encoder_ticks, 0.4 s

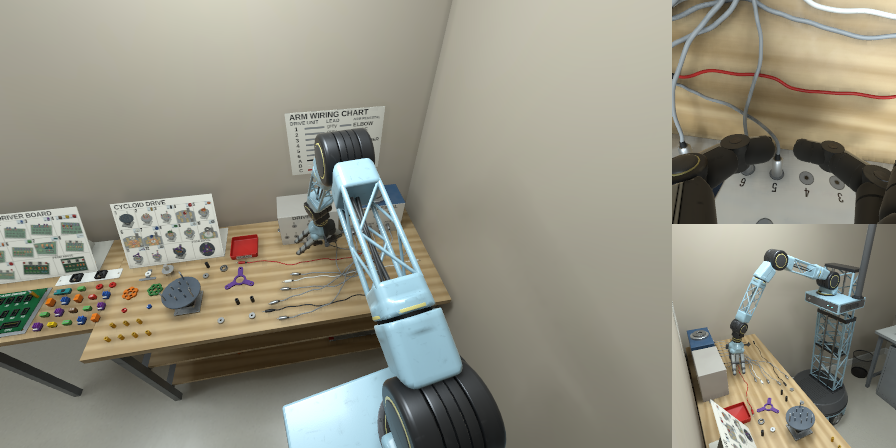R joints 1 66 1 84 -22 21 -65, 850 -44 81, 17 -13 -98, 12 99 -10, 18, tips 0 -21 158, 30 125 157, 0 19 160, -30 125 157. Torso joints 721. Base. Camera 17 178 1075, 67 -22 -71, -31 -95 0
2063,2794,2058,3006,1798,2292,1313,18,0,-21,158,30,125,157,0,19,160,-30,125,157,721,0,0,2048

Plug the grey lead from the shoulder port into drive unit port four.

2038,2752,2058,3126,1755,2222,1290,18,0,-22,158,30,125,157,0,20,160,-30,125,157,721,0,0,2048
